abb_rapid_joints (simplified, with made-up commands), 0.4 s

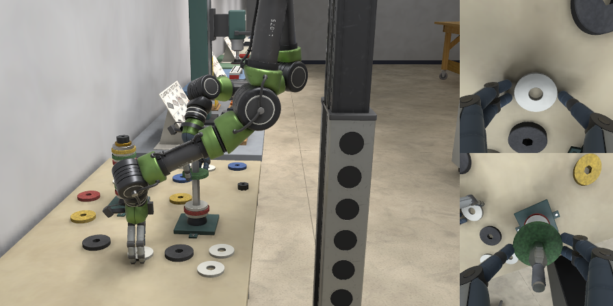R joints -44 -15 110 21 -60 148, 305 47 176, 0 0 -100, -30 -95 0, 69, tips 0 -42 145, 12 45 147, -12 44 147. L joints 13 1 67 41 -76 72, 429 230 16, 0 0 -100, 14 -99 0, 71, tips 0 43 145, 12 -46 147, -12 -45 146. Torso joints 836. Base. Camera 82 1358 631, 9 -95 -29, -100 -9 -1
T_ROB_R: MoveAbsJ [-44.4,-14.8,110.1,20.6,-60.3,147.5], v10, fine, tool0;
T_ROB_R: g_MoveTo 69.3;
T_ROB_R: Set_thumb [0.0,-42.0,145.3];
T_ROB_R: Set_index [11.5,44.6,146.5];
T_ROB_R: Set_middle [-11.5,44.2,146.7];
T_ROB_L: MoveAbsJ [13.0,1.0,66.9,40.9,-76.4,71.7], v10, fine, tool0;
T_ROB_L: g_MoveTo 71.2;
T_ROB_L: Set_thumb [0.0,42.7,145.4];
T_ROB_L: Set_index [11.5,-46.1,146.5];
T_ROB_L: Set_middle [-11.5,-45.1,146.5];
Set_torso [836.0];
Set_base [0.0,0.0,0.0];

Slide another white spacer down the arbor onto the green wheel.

T_ROB_R: MoveAbsJ [-44.4,-14.8,108.2,21.0,-58.4,146.6], v30, fine, tool0;
T_ROB_R: g_MoveTo 54.7;
T_ROB_R: Set_thumb [0.0,-31.8,144.7];
T_ROB_R: Set_index [11.5,36.0,146.3];
T_ROB_R: Set_middle [-11.5,35.2,146.4];
T_ROB_L: MoveAbsJ [13.1,1.2,66.5,41.2,-76.5,71.5], v10, fine, tool0;
T_ROB_L: g_MoveTo 46.0;
T_ROB_L: Set_thumb [0.0,36.9,144.9];
T_ROB_L: Set_index [11.5,-37.5,146.5];
T_ROB_L: Set_middle [-11.5,-37.3,146.5];
Set_base [-0.2,0.0,0.0];
